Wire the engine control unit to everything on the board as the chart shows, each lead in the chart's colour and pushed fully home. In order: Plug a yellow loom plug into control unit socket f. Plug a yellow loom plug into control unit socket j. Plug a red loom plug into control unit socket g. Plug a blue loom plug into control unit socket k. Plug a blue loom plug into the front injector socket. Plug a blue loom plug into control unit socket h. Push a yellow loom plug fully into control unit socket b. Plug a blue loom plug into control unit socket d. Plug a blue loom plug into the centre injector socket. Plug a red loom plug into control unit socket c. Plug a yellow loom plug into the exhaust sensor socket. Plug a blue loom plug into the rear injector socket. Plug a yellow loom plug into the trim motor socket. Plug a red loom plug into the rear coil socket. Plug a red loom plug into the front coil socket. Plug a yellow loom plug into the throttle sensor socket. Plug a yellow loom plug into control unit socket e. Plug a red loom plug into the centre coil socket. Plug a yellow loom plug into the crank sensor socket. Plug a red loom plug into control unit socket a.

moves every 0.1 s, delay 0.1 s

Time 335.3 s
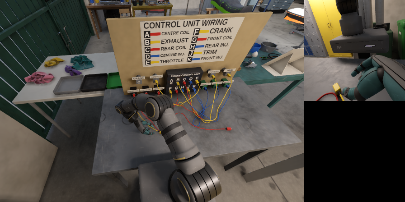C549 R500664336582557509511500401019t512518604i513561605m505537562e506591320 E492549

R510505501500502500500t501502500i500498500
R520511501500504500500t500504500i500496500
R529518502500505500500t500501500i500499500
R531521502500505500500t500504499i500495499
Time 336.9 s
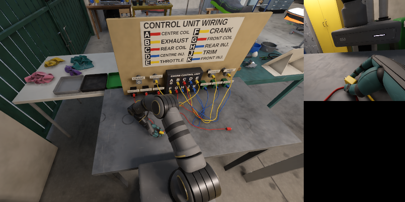C549 R513674336582557503503500400007t513526605i513554606m505537562e512594324 E492549

Rt500502499i500498499
Rt500509498i501491498m500500499
Rt501515495i502485495m500500497
Rt502519494i503482494
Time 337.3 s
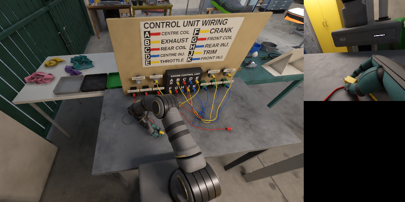C549 R513674336582557503503500400004t513527605i513552605m505537562e512594324 E492549

Rm500500497
Rm500500497
hold
Ri503483494m500500497
Rt502518493
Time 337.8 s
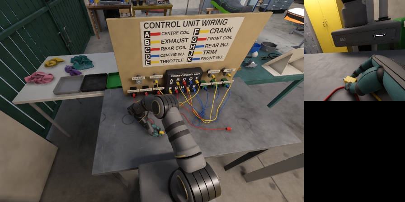C549 R513674336582557503503500400003t513528605i513551605m505537557e512594324 E492549

hold
Rm500500498
hold
hold
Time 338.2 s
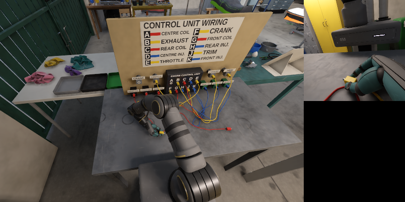C549 R513674336582557503503500400003t513529605i513552606m505537555e512594324 E492549

Ri503482493m500501498
hold
hold
R501493500
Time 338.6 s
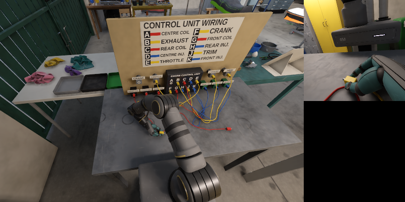C549 R513674336582557503503500400003t513529605i514552606m505538553e512594324 E492549

R500486500
R499478501
R499475502500501500500
R499477502
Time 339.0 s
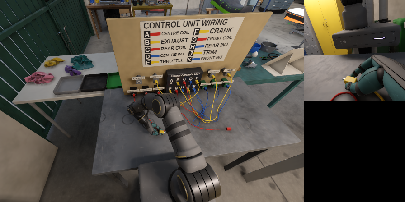C549 R513670336582557503503500400003t512529604i514552606m505538553e512591323 E492549

R500482501
R500490500
hold
hold
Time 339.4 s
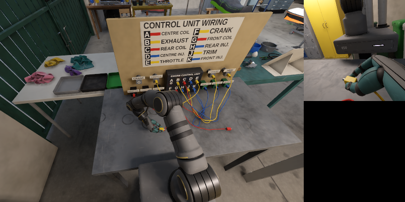C549 R513663337582557502502500400003t512529604i514552606m505538553e514587321 E492549

hold
R497492506500495499500
R493484512500488499500
R487474520500479500500
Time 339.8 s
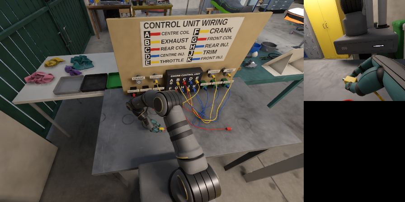C549 R512662338582556505506500400003t512530604i514552606m505538553e512586321 E492549

R483469525500473500500
R480467529500469500500
R479468531500467500500
R480470531500467500500
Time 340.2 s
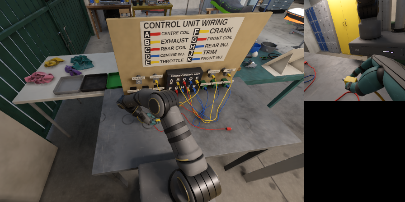C549 R506652347577557528534500406003t512530604i514552606m505538553e509583317 E492549

R481472531500467500500
R481476531501467500500
R481479532501466500500
R482483532500466500500
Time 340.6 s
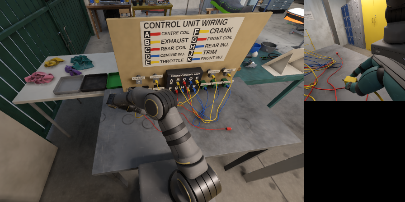C549 R498642359559557557569500428003t512530604i514552606m505538553e506577312 E492549

R483486532500466500500
R482489532500466500500
R482490533500466500500
R482491535500466500500
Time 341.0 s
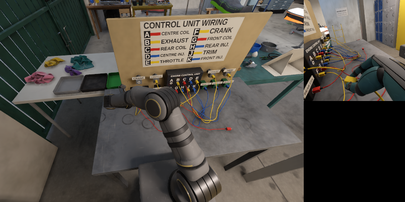C549 R490636372531557576593500463003t512530604i514552606m505538553e508572309 E492549

R484492537500467500500
R485495541500472501500
R487498543500478501500
R491501539500486501500
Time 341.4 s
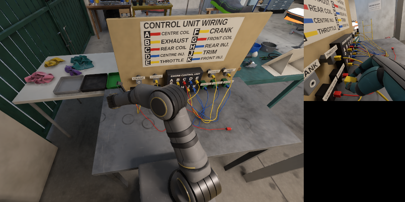C549 R482633385499557582600500502002t512530604i514552606m505538553e511568307 E492549

R496503530
R499503517
hold
hold
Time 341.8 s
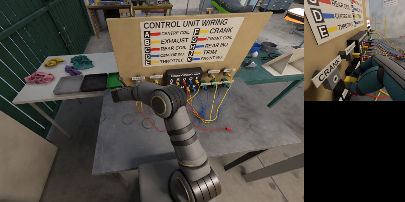C549 R479634397488557581599500514002t512530604i514552606m505538553e512571310 E492549

hold
R501499506498500500500
R500498511495500500500
R499498513
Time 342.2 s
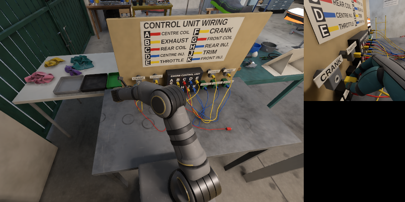C549 R479634399488559580599500514002t512530604i514552606m505538553e511572311 E492549

R499499510497501500500
R500499507
R500499506500500500500
hold
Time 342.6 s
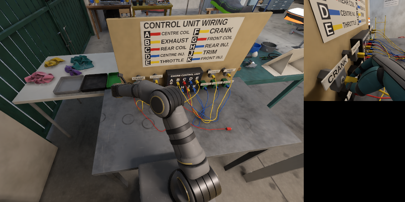C549 R478634402489561578599501513002t511530604i514552606m505538553e511574313 E492549

hold
Rt506516494
hold
hold
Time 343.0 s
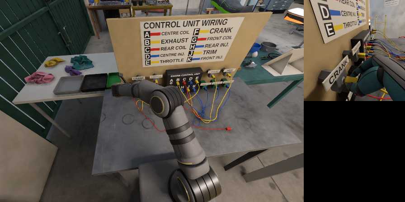C549 R478634402489561579599501514002t510530604i514552606m505538553e511574313 E492549

R499500504t506522491i503477490
R498500506t506524490i503475489
R497500508
R497500509t507524490
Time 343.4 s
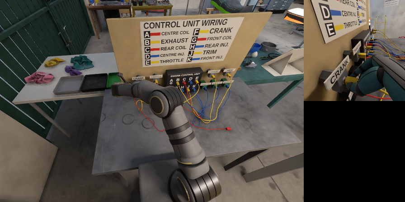C549 R478634403489561579599501514002t510531604i514552606m505538553e510575313 E492549

R497500510
R497501510
R498501508
R499501509
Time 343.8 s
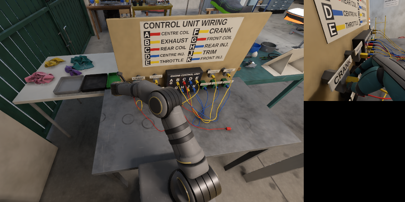C549 R477633404489561578599500513001t510532604i514553606m505538553e509577315 E492549

hold
Rt506522490i504474488
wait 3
R500502503
R501502498t505517493i504480492
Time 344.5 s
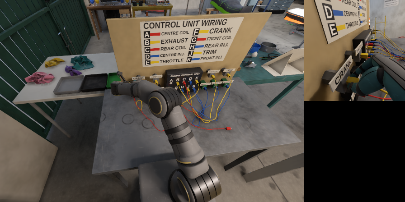C549 R477633405489561579599500513001t508532604i513552606m505538553e509577315 E492549

Rt501506498i501493498
Rt499500500i499501500
R500500501t498499500i498501500
Rt499499500i499502500
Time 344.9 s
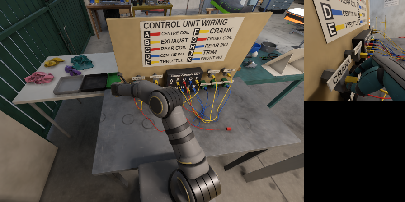C549 R477634403489561579599501514003t510530604i514554606m505538553e510576313 E492549

Rt499498500i499502500
R501500500t500494499i499505499m500500501
Rt502489500i500509499m500500503
Rt503490500i500506499m500499505
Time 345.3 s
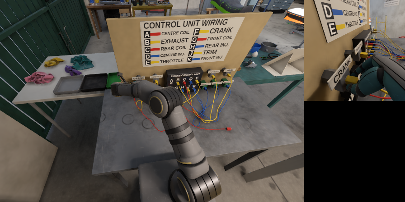C549 R477634403489561579599501514007t509528604i513557606m505538553e510576313 E492549

Ri500502500m500500505
Rt502497500m500500505
Rm500500505
Rm500499503
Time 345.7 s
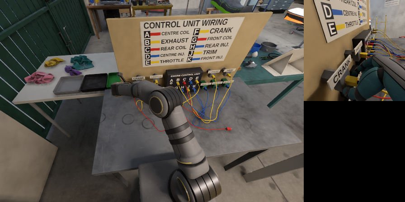C549 R477634403489561579599501514019t512518604i513562605m505537558e510575313 E492549

Rm500499502
Rm500500501
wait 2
R502491492
R506484483500501500500
R518480472501504500500
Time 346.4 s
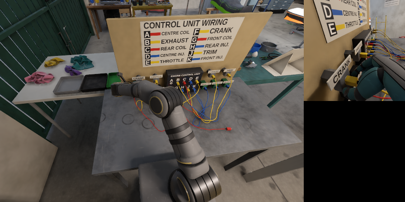C549 R478632402489561579599501514019t512518604i513562606m505537562e511573311 E492549

R531483465501508500500
R543492465500512500500
R551502468500514500500
R555510473500516500500
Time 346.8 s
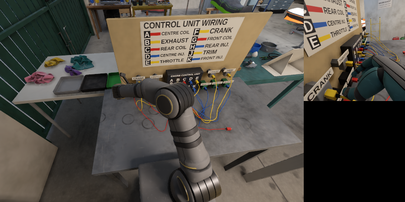C549 R487627391495560580600501506019t512518604i513562606m505537562e516564306 E492549

R556513474500516500500
R556515475500516500500
R557515475500516500500
R557516475500517499500
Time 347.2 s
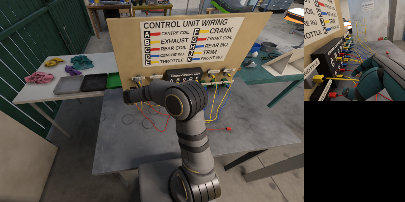C549 R507631381510559580599501487019t512518604i513562606m505537562e521559301 E492549

R557515475500517499500
R556516476500516500500
R556516476500516500500
R556517477500516500500
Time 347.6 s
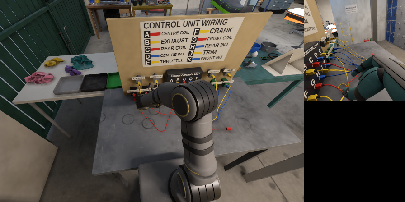C549 R528637372526559577595500467019t512518604i513562606m505537562e525557299 E492549

R556516478500516500500
R556517479500516500500
R557517480500516500500
R557517480500516499500
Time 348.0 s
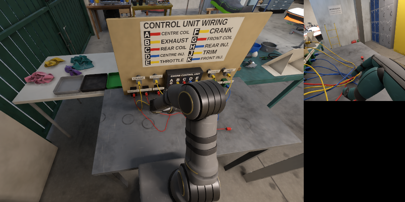C549 R549643363541558570586501449019t512518604i513562606m505537562e529557299 E492549

R557517480500516499500
R556517479500516499500
R555517479500516500500
R554516476500515500500
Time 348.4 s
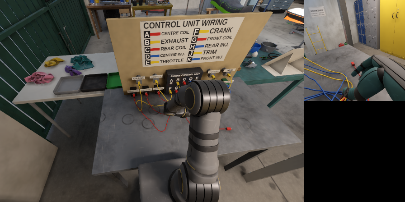C549 R571650356555558561574500433019t512518604i513562606m505537562e534559303 E492549

R553516474500515500500
R552516471500515500500
R551517471500514500500
R548520474500513499500
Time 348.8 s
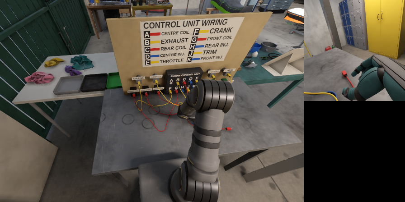C549 R591656346565558549560500420019t512518604i513562606m505537562e540562307 E492549

R543523479500511499500
R530524488
R518522496501503500500
R507514500
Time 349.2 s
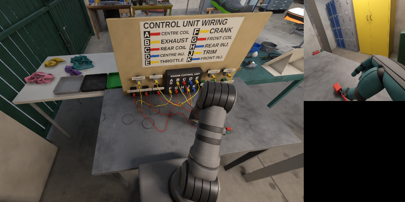C549 R607664337572557539548500412019t512518604i513562606m505537562e547568312 E492549

R503506500500501500500
hold
R500500500
hold
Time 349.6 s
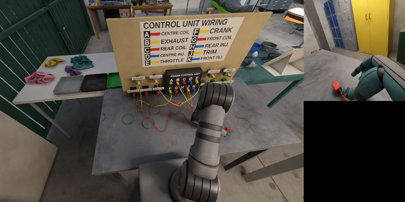C549 R609668337573557539547500412019t512518604i513562606m505537562e548571314 E492549

hold
hold
R499500501
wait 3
R507502505
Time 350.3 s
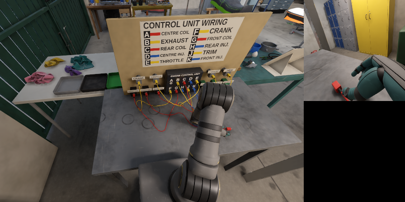C549 R609668337573557539547500412019t512518604i513562606m505537562e548571314 E492549

R515506509
R521512513500501500500
R522515513t500501501i500498500
R518515510t501503500i501495499
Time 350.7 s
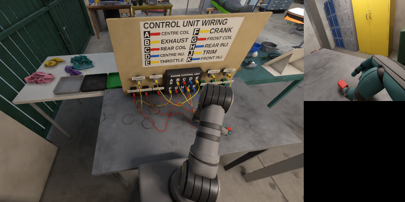C549 R614671341573557538546500411019t512518604i513562606m505537562e550574316 E492549

R512512507t500501501i500498500
R506507503
hold
hold
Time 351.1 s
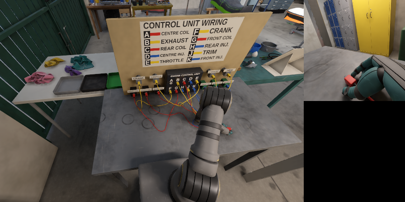C549 R618675343573557538546500411017t513519605i513560606m505537562e553580319 E492549

Rt500504500i500496500
Rt500507500i500494500
Ri500494500
Rt499507499i500494499
